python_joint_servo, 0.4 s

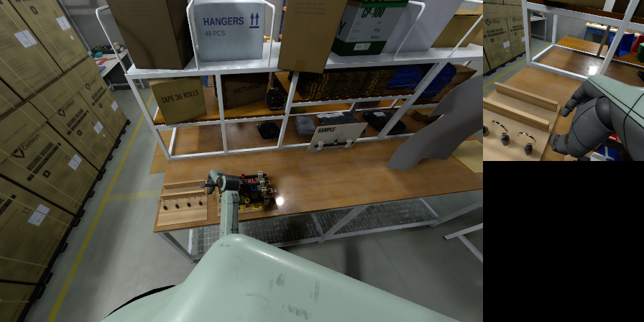R joints 69 9 102 25 -75 3, 398 -460 144, 38 20 -90, 47 -88 0, 23, tips 19 28 149, 20 87 150, 8 53 90, -13 49 79. Torso joints 821. Base. Head -69 49. Camera 58 -74 911, 24 -61 -75, -93 -36 0
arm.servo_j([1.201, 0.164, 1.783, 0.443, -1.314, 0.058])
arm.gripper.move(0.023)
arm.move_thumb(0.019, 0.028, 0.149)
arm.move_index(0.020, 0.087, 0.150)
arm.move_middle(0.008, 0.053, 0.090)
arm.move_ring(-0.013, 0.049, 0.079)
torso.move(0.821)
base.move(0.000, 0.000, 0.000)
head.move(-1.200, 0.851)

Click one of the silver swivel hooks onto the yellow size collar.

arm.servo_j([1.139, 0.084, 1.726, 0.493, -1.168, 0.076])
arm.gripper.move(0.012)
arm.move_thumb(0.019, 0.036, 0.148)
arm.move_index(0.021, 0.075, 0.150)
arm.move_middle(0.008, 0.053, 0.088)
